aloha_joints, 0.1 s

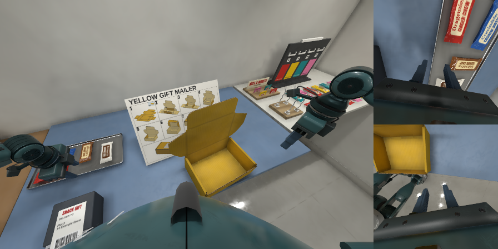R joints 90 79 -87 116 98 -88 -2, 379 -332 213, 0 14 -99, 64 -76 -11, 36. L joints 70 89 -98 112 68 -56 138, 362 452 55, 19 6 -98, 94 28 20, 41. Torso joints 410. Base. Head 0 45. Camera 110 0 560, 71 0 -71, 0 -100 0
[1.215, 1.554, -1.710, 1.959, 1.193, -0.975, 2.405, 0.37, 1.564, 1.370, -1.515, 2.031, 1.702, -1.532, -0.037, 0.32, 0.410, 0.000, 0.000, 0.000, -0.001, 0.784]

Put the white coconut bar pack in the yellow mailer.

[1.267, 1.474, -1.702, 1.887, 1.295, -1.034, 2.033, 0.45, 1.563, 1.371, -1.516, 2.032, 1.701, -1.530, -0.038, 0.32, 0.410, 0.000, 0.000, 0.000, -0.003, 0.784]
